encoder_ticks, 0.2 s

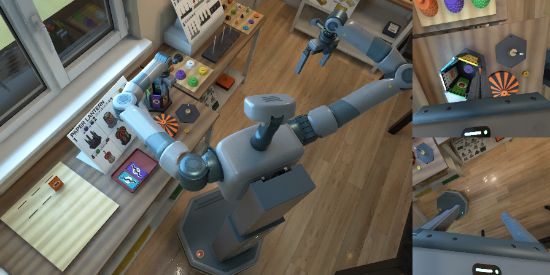R joints 13 112 12 120 -58 100 -148, 360 -484 475, 0 0 -100, 0 -100 0, 128. L joints 81 22 -89 75 -98 85 -4, 705 120 130, 0 0 -100, -84 -54 0, 3. Torso joints 735. Base. Camera -291 456 1490, 42 -28 -87, -41 -91 9
2196,3321,2186,3409,1386,3187,367,128,2966,2298,1032,2900,935,3015,2003,3,735,0,0,2048

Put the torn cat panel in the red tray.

2196,3321,2186,3409,1386,3187,367,128,2972,2299,1034,2902,939,3021,2004,0,735,0,0,2048
